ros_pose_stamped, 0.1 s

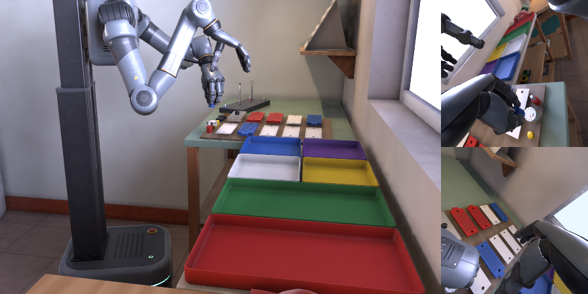R 453 -247 1042, 0 0 -100, 100 0 0, 96, tips 17 -13 122, 29 106 124, 6 107 125, -18 107 121. L 397 -171 917, 1 -1 -100, -38 93 -1, 12, tips 17 -32 123, 25 -61 124, 6 -61 125, -13 -42 57. Base. Camera 229 -1756 1198, 12 95 -28, 99 -13 0
right_pose: {position: {x: 0.4532, y: -0.2469, z: 1.0423}, orientation: {x: -0.707, y: -0.707, z: 0.000, w: 0.001}}
right_gripper: {position: 0.0960}
right_thumb: {thumb_x: 0.0168, thumb_y: -0.0126, thumb_z: 0.1220}
right_index: {index_x: 0.0291, index_y: 0.1059, index_z: 0.1235}
right_middle: {middle_x: 0.0056, middle_y: 0.1069, middle_z: 0.1246}
right_ring: {ring_x: -0.0180, ring_y: 0.1068, ring_z: 0.1211}
left_pose: {position: {x: 0.3970, y: -0.1711, z: 0.9171}, orientation: {x: -0.192, y: 0.981, z: -0.005, w: 0.003}}
left_gripper: {position: 0.0125}
left_thumb: {thumb_x: 0.0173, thumb_y: -0.0322, thumb_z: 0.1232}
left_index: {index_x: 0.0248, index_y: -0.0613, index_z: 0.1242}
left_middle: {middle_x: 0.0056, middle_y: -0.0611, middle_z: 0.1246}
left_ring: {ring_x: -0.0135, ring_y: -0.0420, ring_z: 0.0567}
base: {forward: 0.0000, left: 0.0000, turn_left: 0.000}

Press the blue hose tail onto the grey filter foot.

right_pose: {position: {x: 0.4529, y: -0.2469, z: 1.0426}, orientation: {x: -0.707, y: -0.707, z: 0.000, w: 0.000}}
left_pose: {position: {x: 0.4120, y: -0.1193, z: 0.9139}, orientation: {x: -0.192, y: 0.981, z: 0.000, w: 0.003}}
left_gripper: {position: 0.0000}
left_thumb: {thumb_x: 0.0200, thumb_y: -0.0569, thumb_z: 0.1143}
left_index: {index_x: 0.0238, index_y: -0.0493, index_z: 0.1202}
left_middle: {middle_x: 0.0056, middle_y: -0.0487, middle_z: 0.1188}
left_ring: {ring_x: -0.0134, ring_y: -0.0425, ring_z: 0.0560}
